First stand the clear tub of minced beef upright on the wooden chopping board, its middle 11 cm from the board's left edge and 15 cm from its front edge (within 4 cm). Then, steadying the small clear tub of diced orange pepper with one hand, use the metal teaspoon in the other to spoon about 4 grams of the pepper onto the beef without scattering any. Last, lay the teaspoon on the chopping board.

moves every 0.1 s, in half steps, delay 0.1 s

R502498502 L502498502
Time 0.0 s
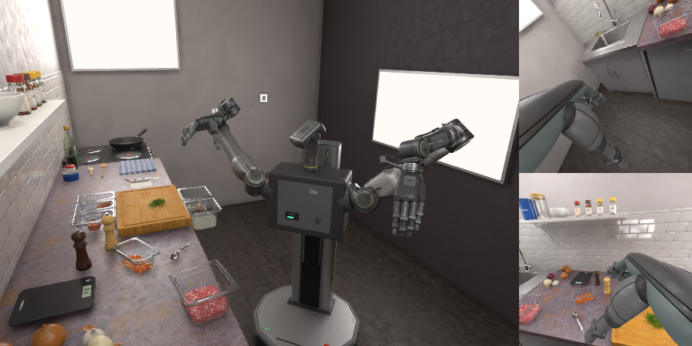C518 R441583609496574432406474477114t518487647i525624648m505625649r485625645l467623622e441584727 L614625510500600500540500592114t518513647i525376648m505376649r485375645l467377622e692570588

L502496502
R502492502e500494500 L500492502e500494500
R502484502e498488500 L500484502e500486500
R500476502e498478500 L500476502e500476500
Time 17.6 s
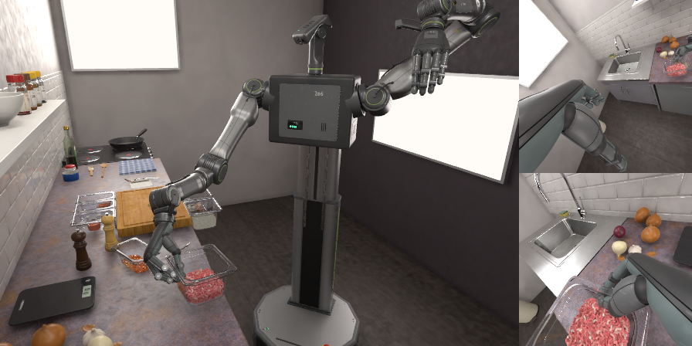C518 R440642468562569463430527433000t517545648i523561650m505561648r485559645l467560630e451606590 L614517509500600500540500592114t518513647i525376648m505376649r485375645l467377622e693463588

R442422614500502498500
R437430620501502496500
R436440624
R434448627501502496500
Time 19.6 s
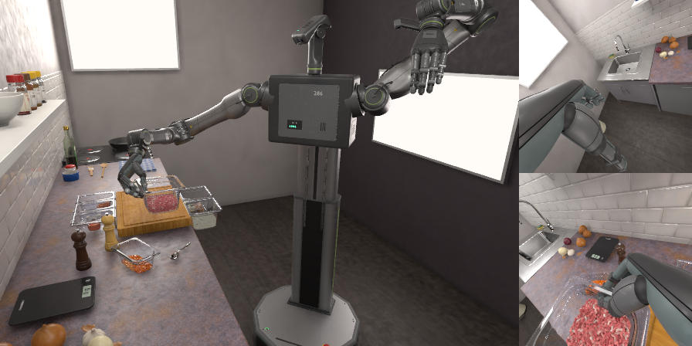C518 R386620568559569457425527440000t517545648i523561650m505561648r484559645l467560630e403582691 L614517510500600500540500592114t518513647i525376648m505376649r485375645l467377622e692463588

R436530628502504498500
R438538626
R441548618500504498500
R447556609
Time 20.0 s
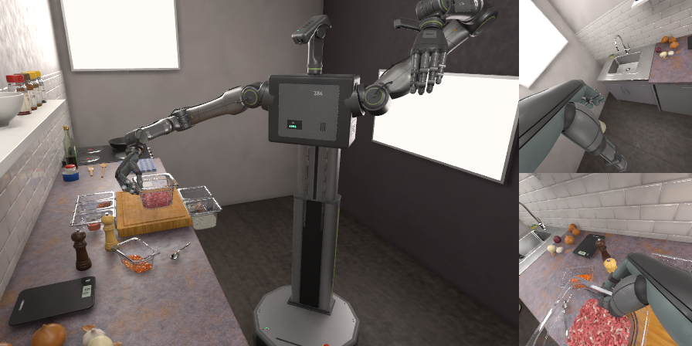C518 R375626589558569457424527441000t517545648i523561650m505561648r484559645l467560630e404571704 L614517510500600500540500592114t518513647i525376648m505376649r485375645l467377622e692463588

R455560592
R464560573502502500500
R478554551 L506500501
R487548532
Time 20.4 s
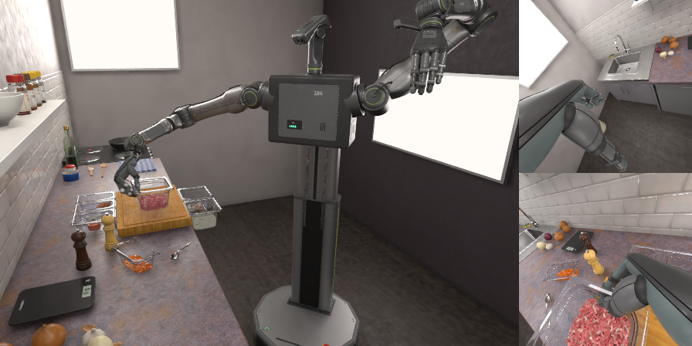C518 R367636603557569456423527442000t517545648i523561650m505561648r484559645l467560630e407573709 L614517510500600500540500592114t518513647i525376648m505376649r485375645l467377622e692463588

R495542519500502498500
R498536510
R503534505
R504530503
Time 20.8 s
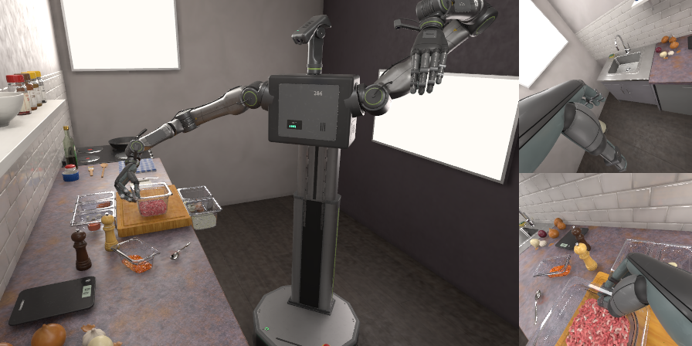C518 R365644606557569455423527443000t517545648i523561650m505561648r484559645l467560630e409578708 L614517510500600500540500592114t518513647i525376648m505376649r485375645l467377622e692463588

R504520503
hold
R504504503502500500500
hold
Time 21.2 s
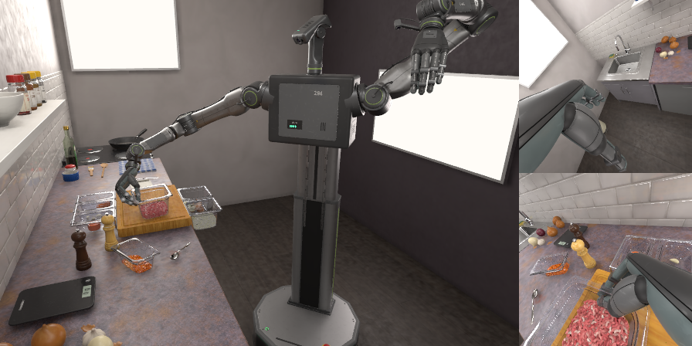C518 R365646606557568455423527443000t518545648i523560650m505560648r485558644l467560630e409581707 L614517510500600500540500592114t518513647i525376648m505376649r485375645l467377622e692463588

hold
hold
R500496502
hold
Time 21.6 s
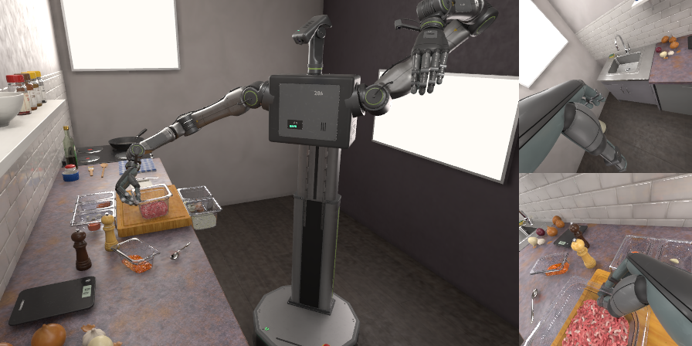C518 R365646606557569455423527443000t518545648i523560650m505560648r485558644l467560630e409581707 L614517510500600500540500592114t518513647i525376648m505376649r485375645l467377622e692463588

hold
hold
R502498502
R502496502
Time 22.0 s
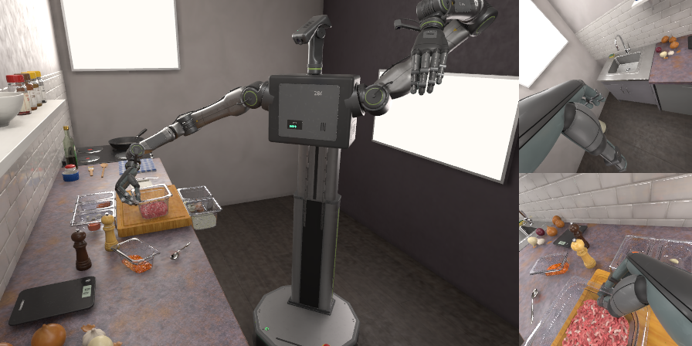C518 R365646606557569455423527443000t518545648i523560650m505560648r484558644l467560630e409580707 L614517510500600500540500592114t518513647i525376648m505376649r485375645l467377622e692463588

hold
hold
R502496500500500498500t503533485i499478490m500497498r502494497
R502498500500500500500t502521492i500486494m500498499r501496498
